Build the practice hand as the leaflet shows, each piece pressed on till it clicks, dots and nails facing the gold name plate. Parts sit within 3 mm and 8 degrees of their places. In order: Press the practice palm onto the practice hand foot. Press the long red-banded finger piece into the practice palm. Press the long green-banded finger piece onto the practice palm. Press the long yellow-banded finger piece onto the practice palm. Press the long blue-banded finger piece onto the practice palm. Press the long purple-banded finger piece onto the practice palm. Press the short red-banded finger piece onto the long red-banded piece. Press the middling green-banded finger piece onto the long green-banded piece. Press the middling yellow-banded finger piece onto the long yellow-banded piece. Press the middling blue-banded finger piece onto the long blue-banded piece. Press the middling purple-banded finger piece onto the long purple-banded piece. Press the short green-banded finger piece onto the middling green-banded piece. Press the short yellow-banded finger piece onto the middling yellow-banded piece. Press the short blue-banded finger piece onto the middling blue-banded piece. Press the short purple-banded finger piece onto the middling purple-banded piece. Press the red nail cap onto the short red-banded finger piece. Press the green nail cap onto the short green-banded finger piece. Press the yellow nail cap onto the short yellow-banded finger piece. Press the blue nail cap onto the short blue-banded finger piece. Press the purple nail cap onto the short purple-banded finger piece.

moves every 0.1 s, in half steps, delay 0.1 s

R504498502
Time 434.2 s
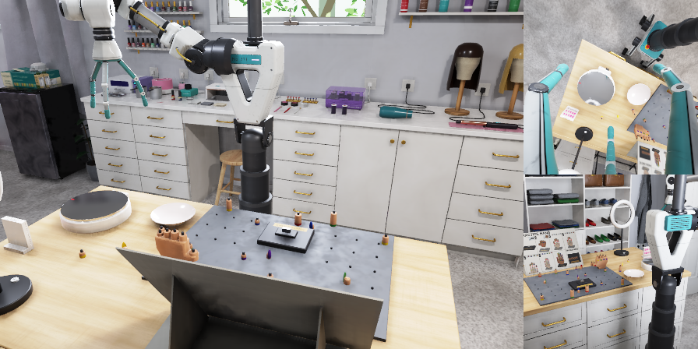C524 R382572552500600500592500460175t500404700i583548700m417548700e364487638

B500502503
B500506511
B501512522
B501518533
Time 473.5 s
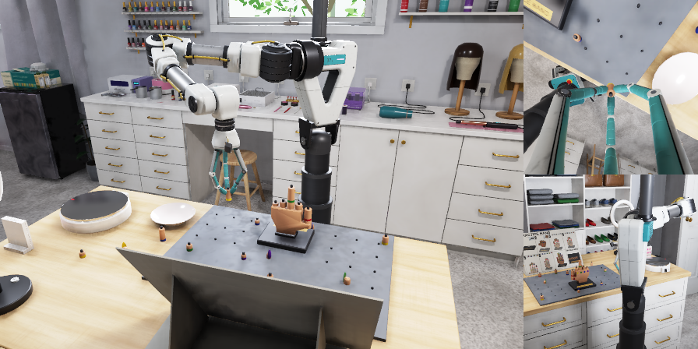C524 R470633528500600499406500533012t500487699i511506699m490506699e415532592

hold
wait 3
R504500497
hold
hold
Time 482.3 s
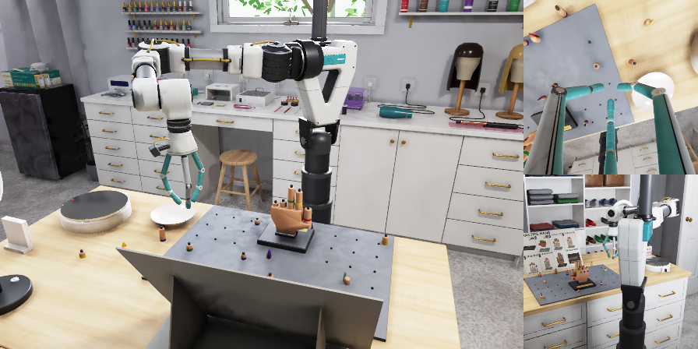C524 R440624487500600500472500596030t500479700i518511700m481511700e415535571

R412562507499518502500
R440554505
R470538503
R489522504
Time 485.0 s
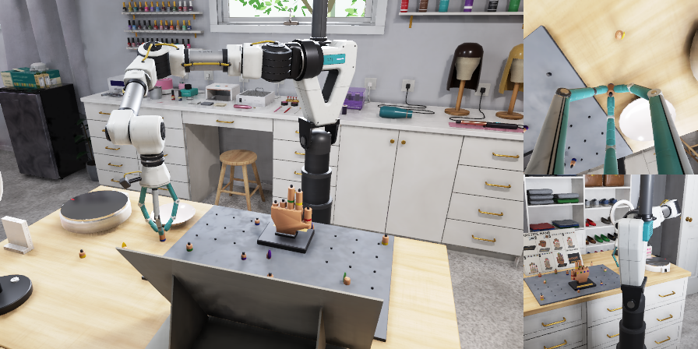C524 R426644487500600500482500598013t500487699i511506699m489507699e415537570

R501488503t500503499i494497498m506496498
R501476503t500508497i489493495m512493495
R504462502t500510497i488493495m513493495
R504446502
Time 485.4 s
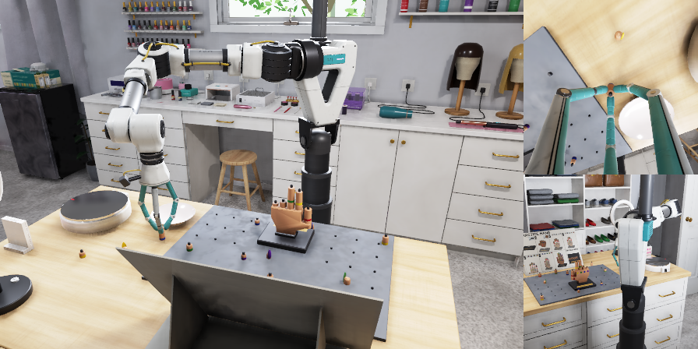C524 R425642487500600500482500598011t500488699i511506699m490506699e415537571

R504440502m512493495
R501454503
R502472501
hold
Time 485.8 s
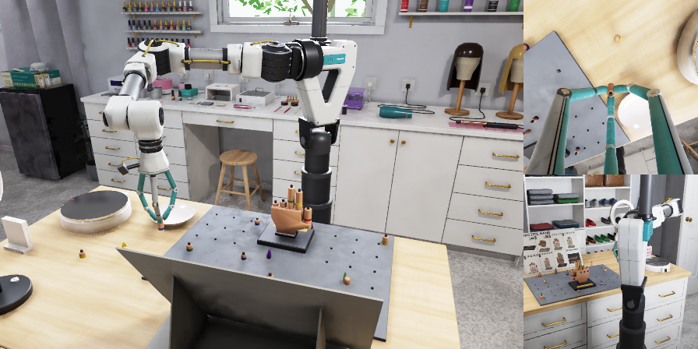C524 R425634488500600500482500598011t500488699i511506699m490506699e414535573

hold
hold
hold
R523484502
R548468501
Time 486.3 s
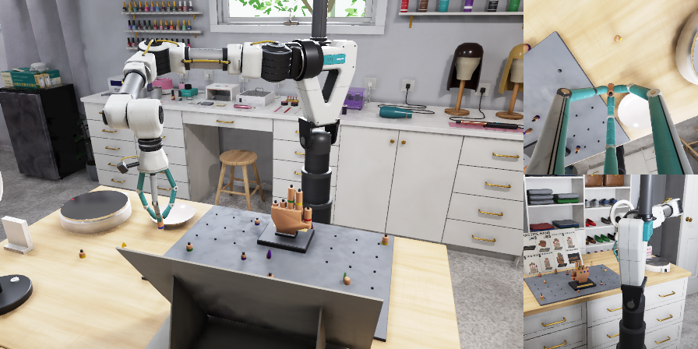C524 R425634487500600500482500598011t500488699i511506699m490506699e414535573

R582454499e501502489
R609446499e501504485
R627446499e502506472
R635446500501500498500e505508458
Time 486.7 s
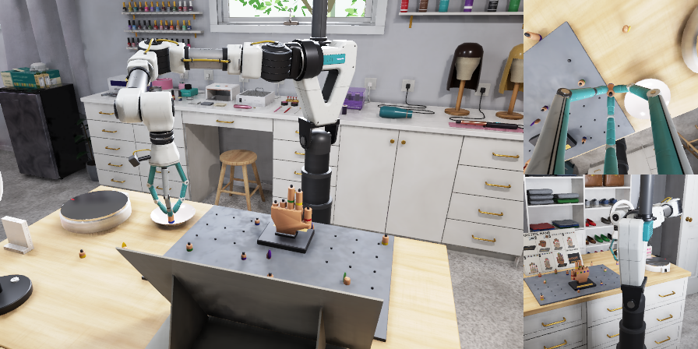C524 R438627487499600499482500598011t500488699i511506699m490506699e415535571

R638448499
R640448498
R640452498
R642452499
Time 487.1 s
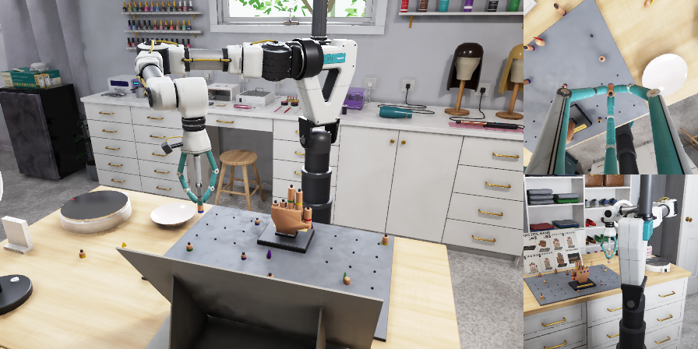C524 R458620487500600500482500598011t500488699i511506699m490506699e415536565

R641454501
R641454501e530518406
R642456499e537522396
R642458499
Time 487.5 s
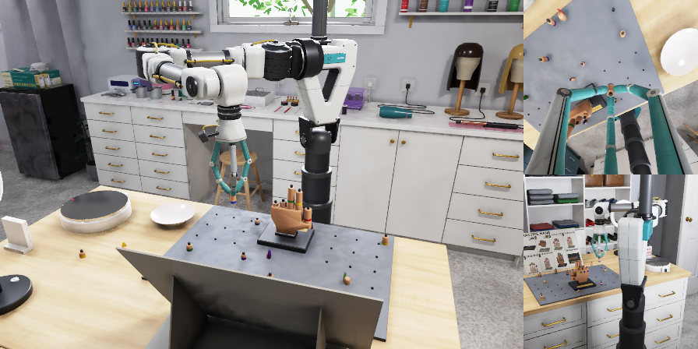C524 R481613486500600500482500598011t500488699i511506699m490506699e419537550

R640462500
R630470502
R600488504i488494495m511492495
R568506501
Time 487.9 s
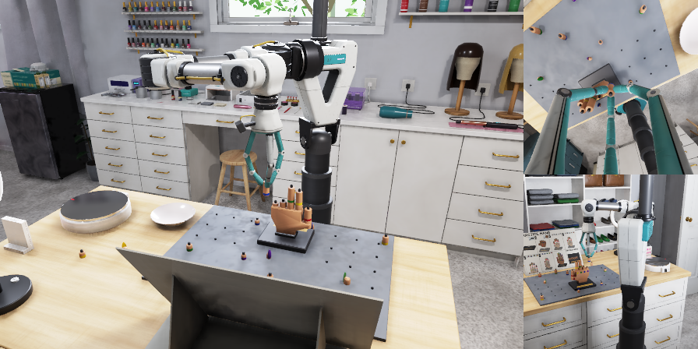C524 R505606486500600500482500598011t500488699i511506699m490506699e430541528

R536514504
R515514505
hold
R501502503
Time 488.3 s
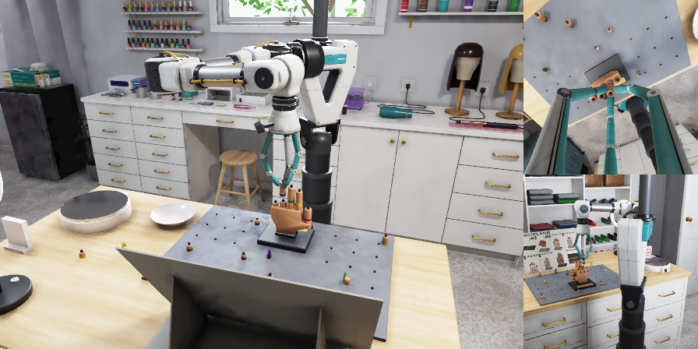C524 R512608486500600500482500598011t500488699i510506699m490506699e432542524

hold
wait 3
R500498504
hold
hold
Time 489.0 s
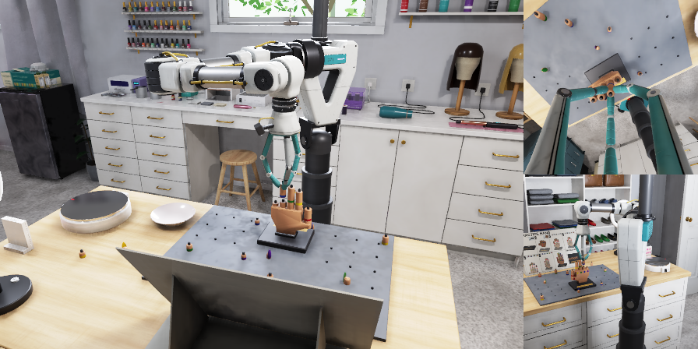C524 R512609486500600500482500598011t500488699i510506699m490506699e432542525

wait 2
R503502504498500499500
R505506504
R502510505
R503510504498500499500
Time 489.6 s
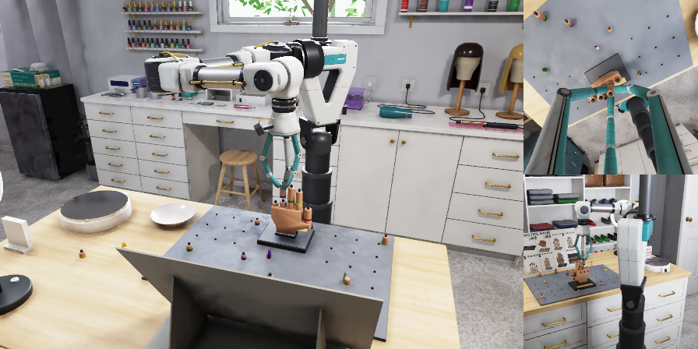C524 R512610486501600500482501598011t500488699i510506699m490506699e432542525

R503510504
R503508504
hold
hold
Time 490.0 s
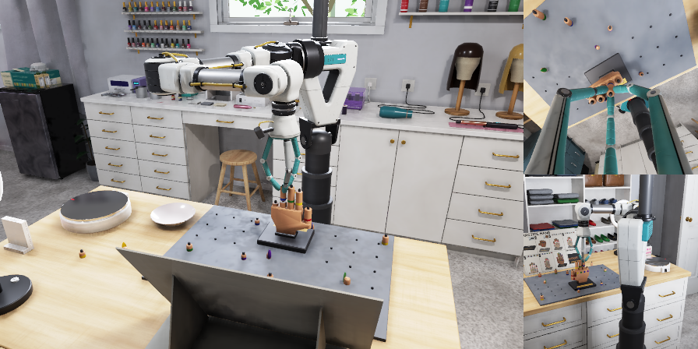C524 R512612486501600499482501598011t500488699i510506699m490506699e432542525

hold
hold
R501500503t500514495i483490493m518488492
R501502503t500517493i480488491m521486490
R501508503i479488491
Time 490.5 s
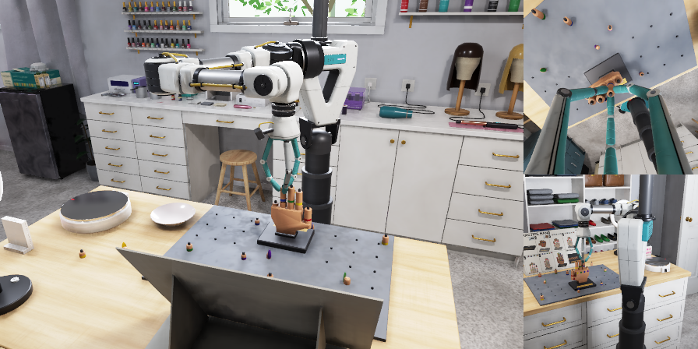C524 R512612486501600499482501598010t500488698i510506698m490506699e432542525

R501510503
R501510503
hold
hold
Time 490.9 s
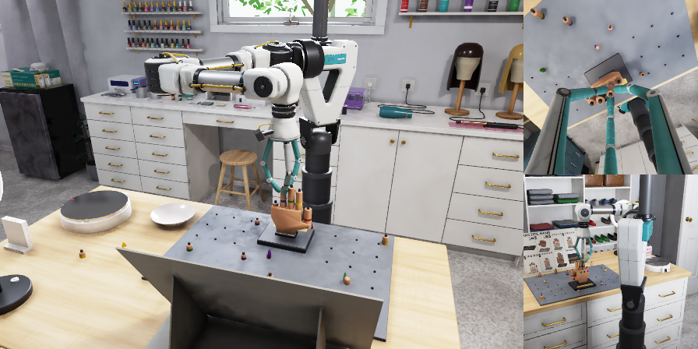C524 R512613486501600499482501598010t500488698i510505698m490505699e432542525

hold
R501502503t500508497i490494496m511493496
R501500503t500499500i500500501m500500501
R501498503i501501500m499500500
Rt500499500i501501500m499501500
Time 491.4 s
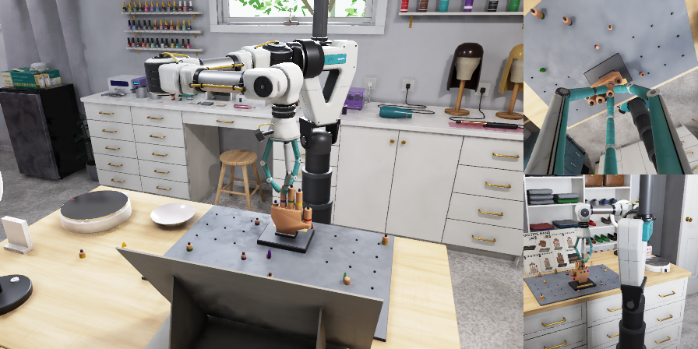C524 R512613486501600499482501598013t500486698i511506699m489506699e432542525

Rt500499500i501501500m499501500
R500492504t500498500i502501500m498501500
R500476504t500497500i502501500m498502500
R501456503t500498500
R495442497i503502500m498502500
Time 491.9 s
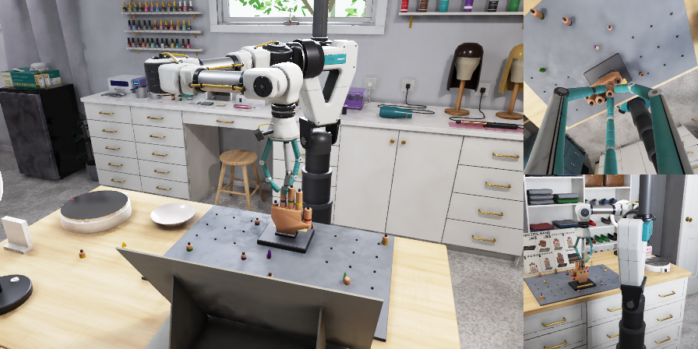C524 R512612486501600499482501598018t500484698i513507699m487507699e432542526

R484442488t500499501m498501500
R454462467t500498501m498501500
R424488446i501501501
R402514431
